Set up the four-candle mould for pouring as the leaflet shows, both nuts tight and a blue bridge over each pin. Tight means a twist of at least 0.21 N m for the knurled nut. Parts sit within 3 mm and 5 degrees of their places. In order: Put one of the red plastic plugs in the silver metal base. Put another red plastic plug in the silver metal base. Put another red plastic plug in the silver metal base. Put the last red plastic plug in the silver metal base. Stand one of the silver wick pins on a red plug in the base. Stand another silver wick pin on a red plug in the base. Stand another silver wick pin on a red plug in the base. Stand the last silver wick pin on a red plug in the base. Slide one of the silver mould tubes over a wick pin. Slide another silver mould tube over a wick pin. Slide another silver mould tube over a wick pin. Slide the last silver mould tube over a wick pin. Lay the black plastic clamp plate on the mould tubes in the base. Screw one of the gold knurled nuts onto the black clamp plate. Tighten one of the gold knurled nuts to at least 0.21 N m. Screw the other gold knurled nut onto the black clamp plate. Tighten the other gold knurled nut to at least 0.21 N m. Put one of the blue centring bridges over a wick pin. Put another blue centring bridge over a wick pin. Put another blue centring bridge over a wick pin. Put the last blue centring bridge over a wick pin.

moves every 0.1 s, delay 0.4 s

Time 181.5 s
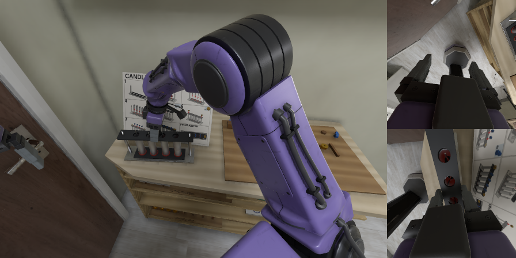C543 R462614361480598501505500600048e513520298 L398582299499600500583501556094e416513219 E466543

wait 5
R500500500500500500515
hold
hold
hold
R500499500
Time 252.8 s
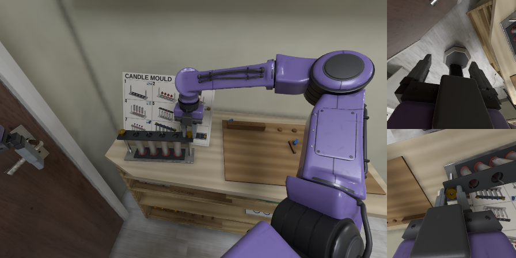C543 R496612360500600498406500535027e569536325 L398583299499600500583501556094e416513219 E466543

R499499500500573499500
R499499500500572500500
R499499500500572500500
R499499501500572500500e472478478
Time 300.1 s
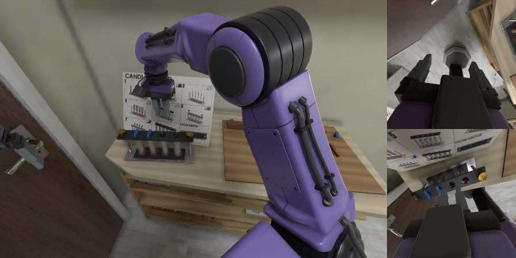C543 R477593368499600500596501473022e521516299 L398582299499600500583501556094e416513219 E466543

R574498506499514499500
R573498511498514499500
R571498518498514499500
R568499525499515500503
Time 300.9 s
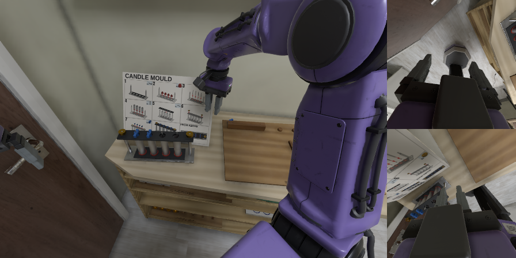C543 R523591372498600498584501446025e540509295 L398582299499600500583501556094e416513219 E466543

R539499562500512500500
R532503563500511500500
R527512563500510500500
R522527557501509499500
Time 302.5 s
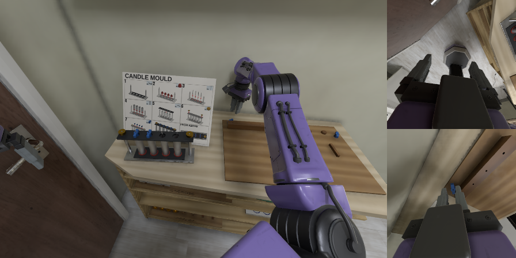C543 R553630417497600497562500422021e549554338 L398582299499600500583501556094e416513219 E466543

hold
hold
hold
R499507497500501500500
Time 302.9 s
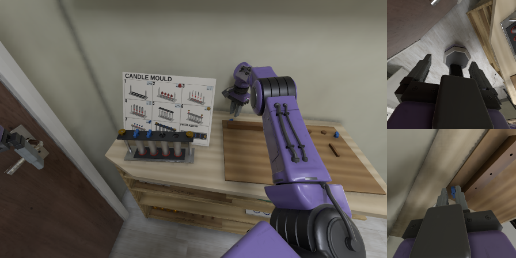C543 R553632418497600498562500422021e549555338 L398582299499600500583501556094e416513219 E466543

R498515495
R498522495
R499523497
R499517498
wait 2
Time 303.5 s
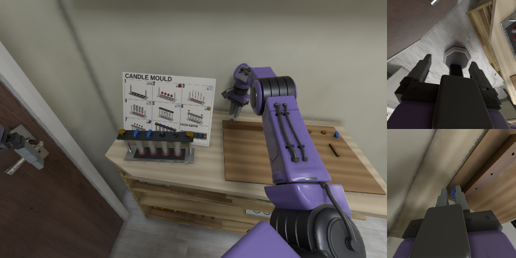C543 R553635417497600498562500421021e549555338 L398582299499600500583501556094e416513219 E466543

R500501500
R500500500
R500500500500500500479
R500500500
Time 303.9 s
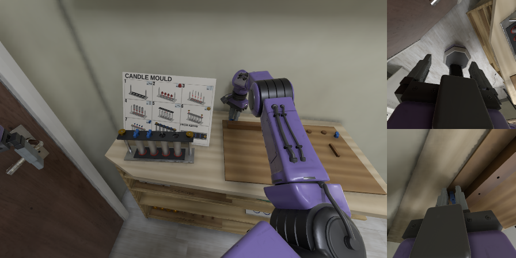C543 R553640416497600498562500421021e548556338 L398582299499600500583501556094e416513219 E466543

hold
hold
hold
hold
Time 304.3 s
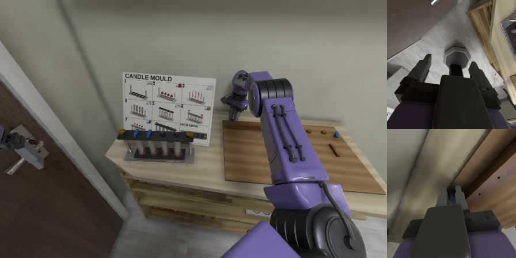C543 R553640416497600498562500421010e548556339 L398582299499600500583501556094e416513219 E466543

R500492500
R500484500
R499472500
R499462499
R499450498
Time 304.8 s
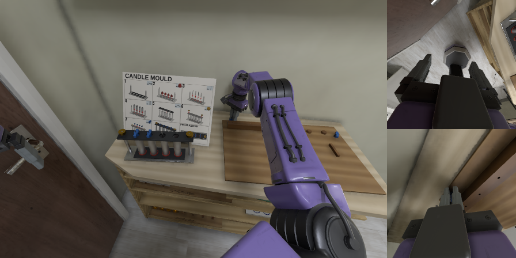C543 R553640416497600498562500421009e548556339 L398582299499600500583501556094e416513219 E466543

R499440497
R498432494500499500500
R496428490500498500500
R493430480500496500500
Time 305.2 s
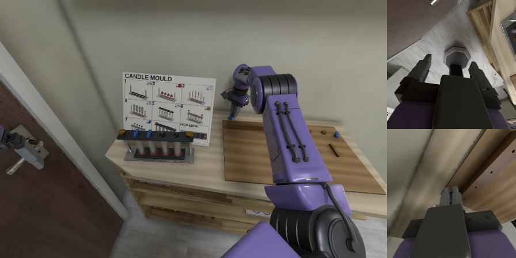C543 R552629416497600498562500421009e549551337 L398582299499600500583501556094e416513219 E466543

R488436469499494500500
R482455455499491500500
R476473444499488500500
R468488439499485500500
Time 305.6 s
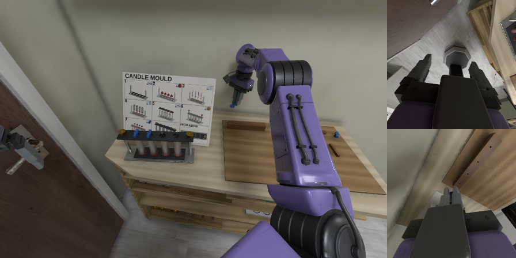C543 R551608414496600499563501423009e549540331 L398582299499600499583501556094e416513219 E466543

R460495439499483500500
R451499445499482500500
R444501451499481500500
R439502458499481500500
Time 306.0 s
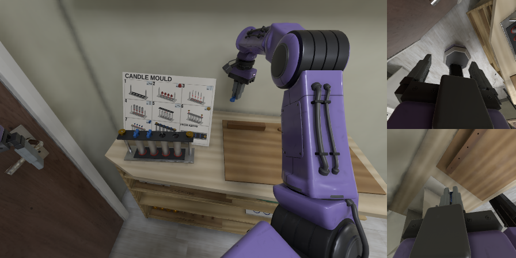C543 R544596399496600498572501430009e548523318 L398582299499600499583501556094e416513219 E466543

R436501464499481500500
R433501470499481500500
R430501474499481500500
R428501478500481500500
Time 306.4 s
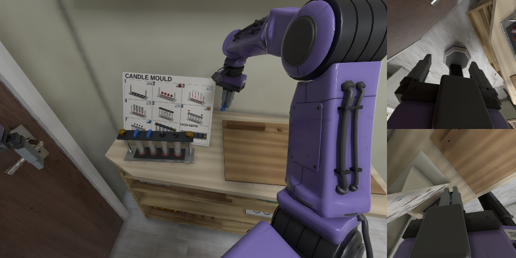C543 R528596383497600497584501446009e542514306 L398582299499600500583501556094e416513219 E466543

R427500481500482500500
R427500484500482501500
R428500486500482501500
R430500487500482501500
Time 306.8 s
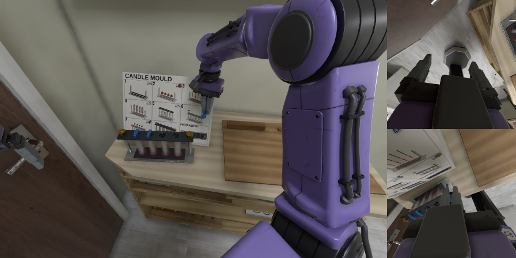C543 R507596374499600496593500464009e534513302 L398582299499600500583501556094e416513219 E466543

R435500488500484501500
R449505491500487501500
R466509494
R482509497
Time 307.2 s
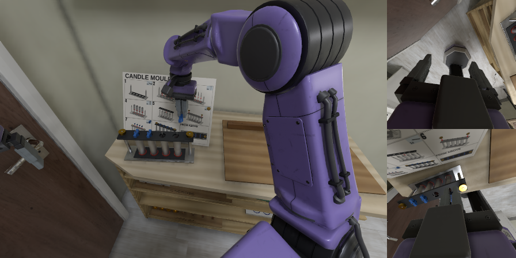C543 R484596369499600496599500483009e525516302 L398582299499600500583501556094e416513219 E466543

R493506498500498500500
R498502499
hold
hold
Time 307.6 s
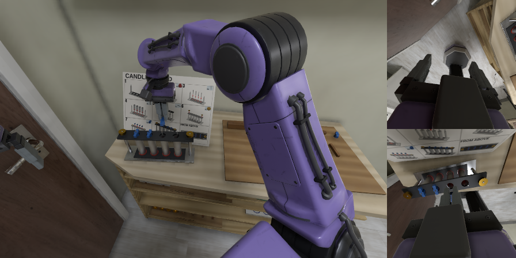C543 R471598367499600496600500494009e519520304 L398582299499600500583501556094e416513219 E466543

hold
hold
R500501500
R500503501
R499506501
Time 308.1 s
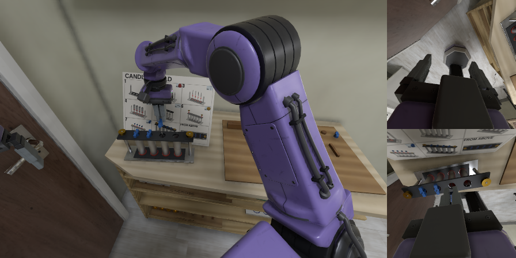C543 R470598367500600496600500495009e518520304 L398582299499600500583501556094e416513219 E466543

R499508501
R499508501
R500508500
R500508501
R500508501
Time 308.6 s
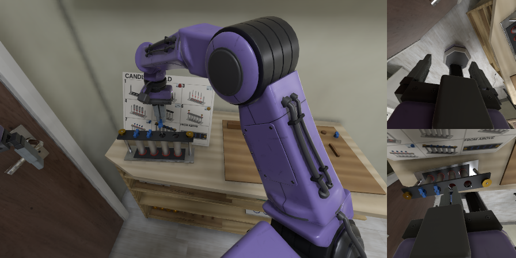C543 R470600367500600496600500495009e518521304 L398582299499600500583501556094e416513219 E466543

R499508501
R499508501
R500508500
R500508500
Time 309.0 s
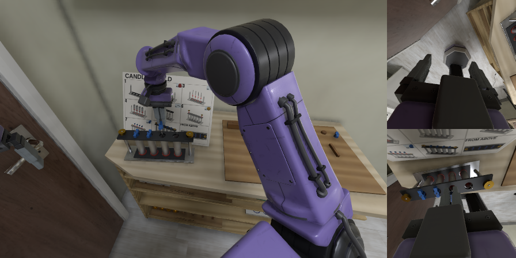C543 R470602367500600496600500495009e517522305 L398582299499600500583501556094e416513219 E466543

R500507500
R500507500
R500508500
R500508499
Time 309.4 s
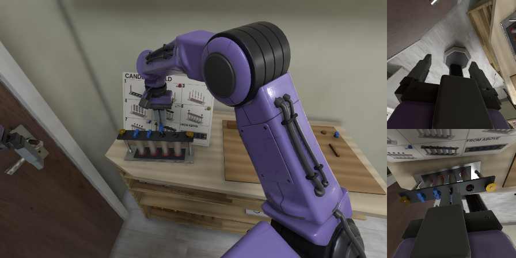C543 R469605367500600496600500495009e517522306 L398582299499600500583501556094e416513219 E466543

R500508499
R500507499
R500507499
R501508498
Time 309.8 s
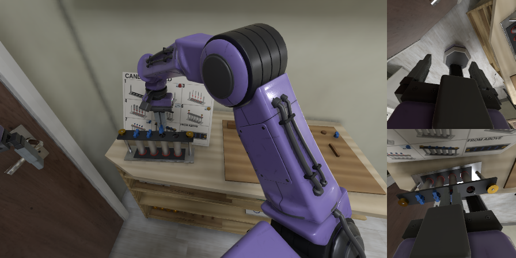C543 R469607367500600496600500495009e516523306 L398582299499600500583501556094e416513219 E466543

R501508498
R500508499
R500508499
R500508500
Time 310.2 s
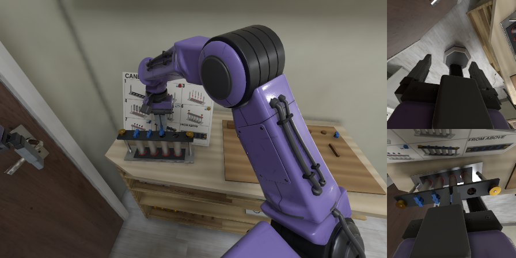C543 R469610367500600496600500495009e516523306 L398582299499600500583501556094e416513219 E466543

R500507500
hold
hold
R500503500
